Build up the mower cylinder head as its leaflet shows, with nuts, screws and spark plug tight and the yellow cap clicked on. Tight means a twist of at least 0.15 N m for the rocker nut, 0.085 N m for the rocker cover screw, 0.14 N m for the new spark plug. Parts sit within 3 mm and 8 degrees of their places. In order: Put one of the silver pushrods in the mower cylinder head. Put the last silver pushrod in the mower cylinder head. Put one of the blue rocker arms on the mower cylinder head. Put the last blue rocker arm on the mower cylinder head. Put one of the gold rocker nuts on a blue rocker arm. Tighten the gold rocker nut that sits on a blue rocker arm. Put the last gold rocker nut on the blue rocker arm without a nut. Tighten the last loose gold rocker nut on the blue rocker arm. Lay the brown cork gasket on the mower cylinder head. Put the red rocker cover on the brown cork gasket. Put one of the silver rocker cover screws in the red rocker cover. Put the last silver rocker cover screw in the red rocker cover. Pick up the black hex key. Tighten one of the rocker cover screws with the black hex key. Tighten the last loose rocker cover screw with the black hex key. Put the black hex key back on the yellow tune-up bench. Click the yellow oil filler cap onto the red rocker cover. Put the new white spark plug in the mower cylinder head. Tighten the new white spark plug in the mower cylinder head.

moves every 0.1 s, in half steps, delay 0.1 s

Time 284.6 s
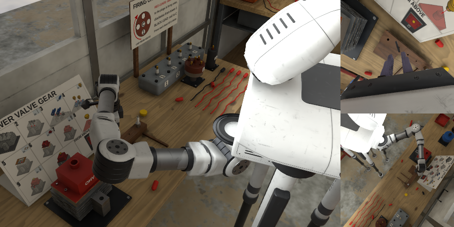C540 R456710462492600498479500598022e475645374

R498500476497570544504
R500510476503576546500
R501512480509578547500
R503514482517578545500
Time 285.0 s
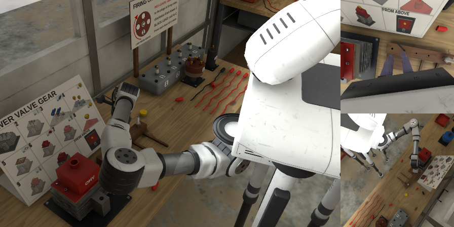C540 R456711457461591514534500594022e482644359

R509514487524578540500
R511514489530578536500
R512516493534576532500e605582386
R512518501535568524500e587552425
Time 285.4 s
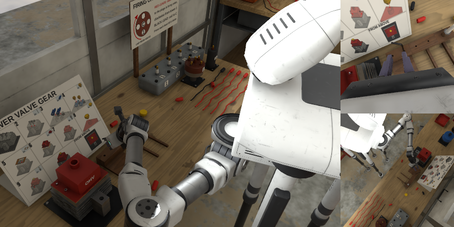C540 R458714455458572556580500560026e501660334

R507520510531556518500e551514461
R497522518521534509500e508506495
R491520519510514505500e485512509
R495512514
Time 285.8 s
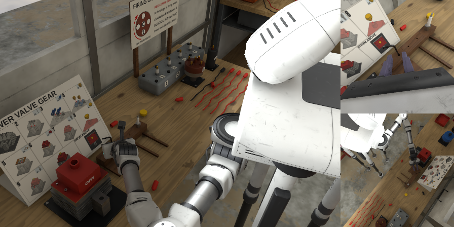C540 R458719458471558576594501535026e506664331

hold
hold
hold
R493508510500506498500
